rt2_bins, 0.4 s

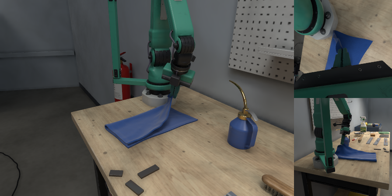R 163 89 104, -32 -17 -93, 13 97 -22, 3. Camera 934 179 415, -89 -23 -39, -25 97 -1

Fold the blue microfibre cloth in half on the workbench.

0 137 162 89 133 121 160 252
